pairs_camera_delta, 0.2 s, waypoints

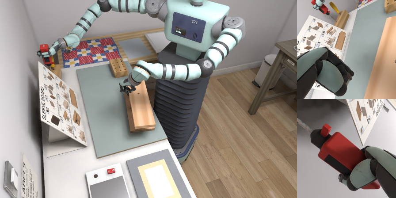R -609 -258 1293, -100 9 -2, 8 67 -74, 7, tips 12 31 101, 17 54 102, 3 48 100. L -104 -25 1161, 3 73 68, 93 23 -29, 0, tips 18 -37 68, 15 -40 105, 5 -37 62. Base. Camera 1867, 5 -71 -70

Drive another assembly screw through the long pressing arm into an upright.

R: position x=+1 y=-11 z=-11 rotation rx=+0.1 ry=-0.4 rz=-0.5 grip=-7 thumb thumb_x=+3 thumb_y=+27 thumb_z=-15 index index_x=+0 index_y=-18 index_z=-6 middle middle_x=+0 middle_y=-1 middle_z=-1 | L: position x=+0 y=+0 z=+0 thumb thumb_x=+0 thumb_y=+0 thumb_z=+0 index index_x=+0 index_y=+0 index_z=+0 middle middle_x=+0 middle_y=+0 middle_z=+0 | base forward=+0 left=+0 turn_left=+0.0
